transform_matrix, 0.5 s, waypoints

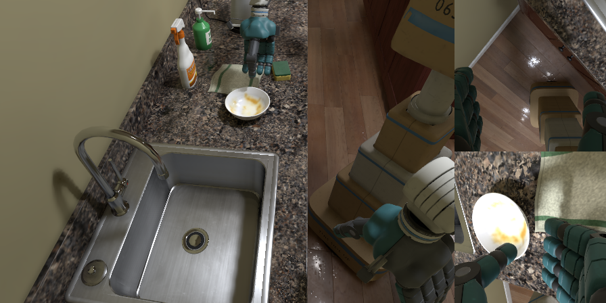R 388 -484 984, 33 26 -91, -71 -56 -42, 39, tips 0 -34 180, 43 31 184, 14 31 184, -14 31 184, -43 31 184. L 653 241 1037, 0 0 -100, 0 -100 0, 156, tips 0 97 180, 43 -93 183, 14 -93 183, -14 -93 183, -43 -93 183. Camera 974 258 1650, -32 -56 -77, -81 58 -8
right matrix: 0.617 -0.714 0.333 0.388 -0.787 -0.559 0.261 -0.484 0.000 -0.423 -0.906 0.984; gripper: 0.039; thumb: 0.000 -0.034 0.180; index: 0.043 0.031 0.184; middle: 0.014 0.031 0.184; ring: -0.014 0.031 0.184; little: -0.043 0.031 0.184
left matrix: 1.000 0.001 -0.002 0.653 0.001 -1.000 0.002 0.241 -0.002 -0.002 -1.000 1.037; gripper: 0.156; thumb: 0.000 0.097 0.180; index: 0.043 -0.093 0.183; middle: 0.014 -0.093 0.183; ring: -0.014 -0.093 0.183; little: -0.043 -0.093 0.183

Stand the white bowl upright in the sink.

right matrix: 0.617 -0.714 0.332 0.417 -0.787 -0.558 0.262 -0.461 -0.001 -0.423 -0.906 0.913
left matrix: 1.000 0.001 -0.001 0.653 0.001 -1.000 0.001 0.241 -0.001 -0.001 -1.000 1.037
